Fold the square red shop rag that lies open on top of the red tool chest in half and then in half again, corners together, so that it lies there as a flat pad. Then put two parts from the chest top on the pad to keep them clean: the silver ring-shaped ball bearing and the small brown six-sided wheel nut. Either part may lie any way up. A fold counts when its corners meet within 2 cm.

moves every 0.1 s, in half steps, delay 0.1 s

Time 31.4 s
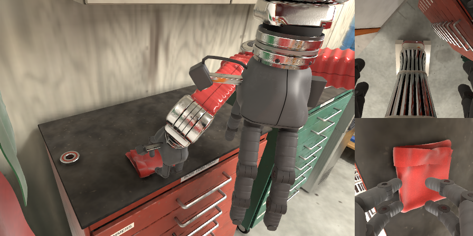C532 R499611370477587544460450577030t518477647i518523646m482523647r482477647e562548408 L529555307500600500514500599126t518574647i518426647m482426647r482574647e544479228

R487438507491508505500t500495500i500505500m500505500r500495500
R469448515482516509500t500492500i500508500m500509500r500492500
R447470529470528513500t500490500i500511500m500511500r500489500
R429488540461536516500t500489500i500512500m500512500r500488500
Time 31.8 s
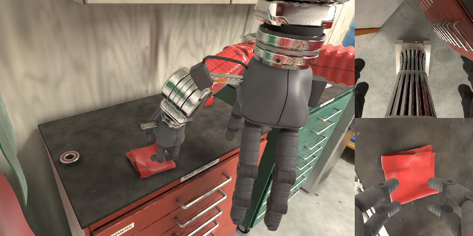C532 R494600371477590538469456584041t518471647i518528646m482529647r482472647e563543409 L529555307500600500514500599126t518574647i518426647m482426647r482574647e544479228

R422498544456540520500t500489500i500512500m500512500r500488500
R422498544455540522500t500491500i500510500m500509500r500491500
R422498544455540522500i500506500m500506500
R429498540459536521500
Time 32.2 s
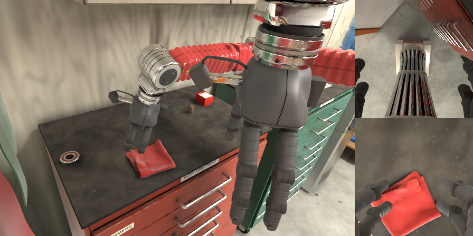C532 R477599380472595516500484599067t518459647i518541647m482541647r482459647e565546411 L529555307500600500514500599126t518574647i518426647m482426647r482574647e544479228

R455500524475522513500
hold
R500498500499500503500
hold
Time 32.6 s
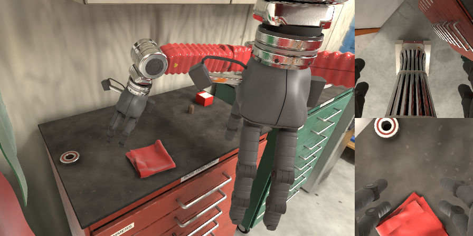C532 R469600384467594505514500599069t518457647i518543646m482543647r482458647e565548411 L529555307500600500514500599126t518574647i518426647m482426647r482574647e544479228

R505500496
R512516474
R519534451
R522542443
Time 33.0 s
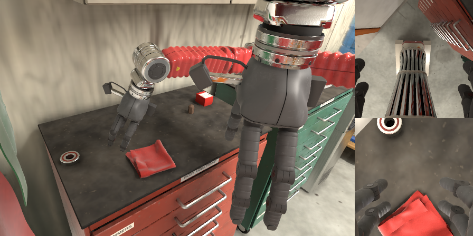C532 R470603381466594505514500599069t518457647i518543646m482543647r482458647e565549411 L529555307500600500514500599126t518574647i518426647m482426647r482574647e544479228

R520540448
R512536468
R506528487
R504524499
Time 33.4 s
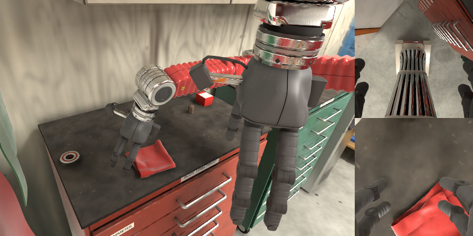C532 R473611372466594505514500599070t518457647i518543646m482543647r482458647e565553409 L529555307500600500514500599126t518574647i518426647m482426647r482574647e544479228

R502522499
R502512499
hold
hold
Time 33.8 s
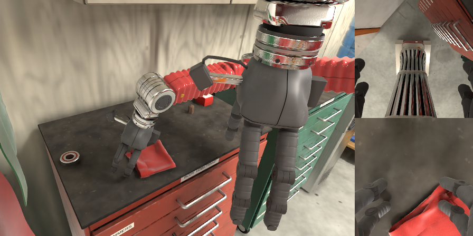C532 R473615372466594505514500599070t518457647i518543646m482543647r482458647e565556409 L529555307500600500514500599126t518574647i518426647m482426647r482574647e544479228

hold
R498498501
R496500501
R492498501
R490498501
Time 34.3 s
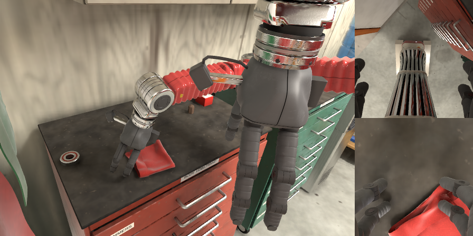C532 R473615372466594505514500599070t518457647i518543646m482543647r482458647e565556409 L529555307500600500514500599126t518574647i518426647m482426647r482574647e544479228

R487498500
R488498502
R488498502
R491498503
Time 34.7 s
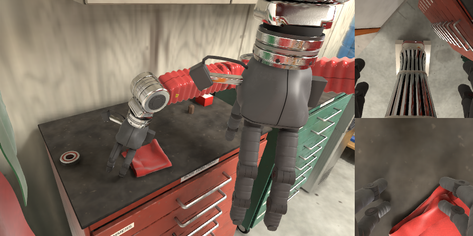C532 R470615372466594505514500599070t518457647i518543646m482543647r482458647e563555407 L529555307500600500514500599126t518574647i518426647m482426647r482574647e544479228

R494496500
hold
hold
hold
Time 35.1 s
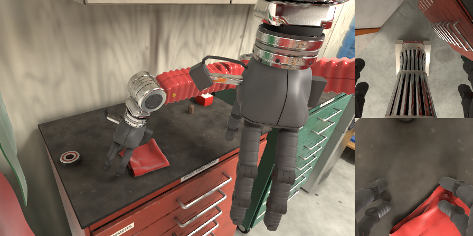C532 R468615373466594505514500599070t518457647i518543646m482543647r482458647e562555406 L529555307500600500514500599126t518574647i518426647m482426647r482574647e544479228

R503486501t500496500i500504500m500504500r500496500
R503472501500502500500t500493500i500507500m500508500r500492500
R505466502499506498500t500490500i500510500m500511500r500489500
R508470506499510496500t500489500i500511500m500511500r500488500
R515476514495524491500t500489500i500512500m500511500r500488500
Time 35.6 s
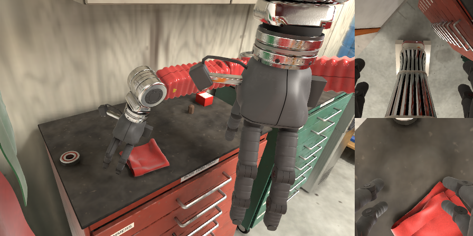C532 R469611373467594505516500599082t518451647i518548647m482549647r482451647e562554406 L529555307500600500514500599126t518574647i518426647m482426647r482574647e544479228

R522480520493538486500t500488500i500512500m500511500r500489500
R525486523492544484500t500490500i500512500m500511500r500489500
R525488523494544483500t500490500i500512500m500511500r500489500
R525488523493544481500t500492500i500509500m500509500r500491500
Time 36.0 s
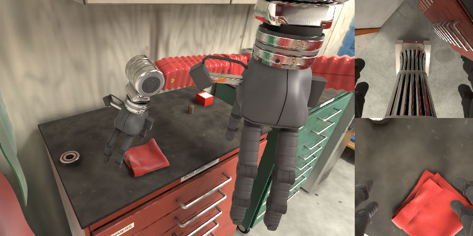C532 R473608377477597508539502592111t518436647i518563647m482563647r482437647e562551406 L529555307500600500514500599126t518574647i518426647m482426647r482574647e544479228

R525488523491546482500t500493500
R526488525491546482500t500497500
R528488526494544483500
R526488527494544483500
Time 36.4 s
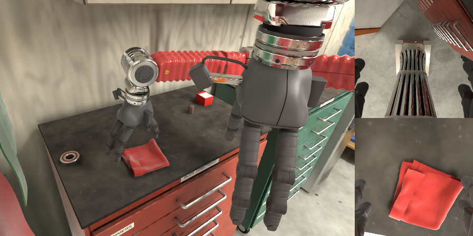C532 R478606382492599507567500575126t518427647i518572647m482572647r482428647e560550405 L529555307500600500514500599126t518574647i518426647m482426647r482574647e544479228

R526488525494542483500
R515492514496526489500
R506496504499510496500
hold
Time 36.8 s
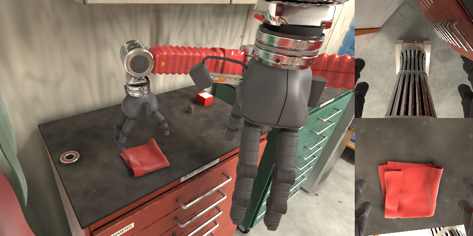C532 R483605387505600503584494554126t518428647i518572647m482572647r482428647e560549405 L529555307500600500514500599126t518574647i518426647m482426647r482574647e544479228

hold
R502518499
R502538499
R503546501
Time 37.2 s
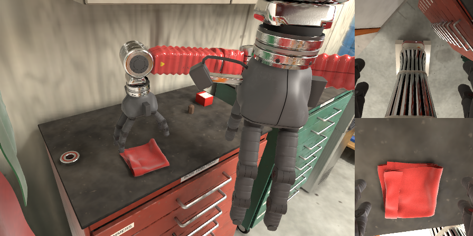C532 R483606386505600503584494553126t518428647i518572647m482572647r482428647e560550405 L529555307500600500514500599126t518574647i518426647m482426647r482574647e544479228

R502542499
R502532499
R502524499t500501500i500499500m500499500
R502512499t500504500i500497500m500497500r500503500
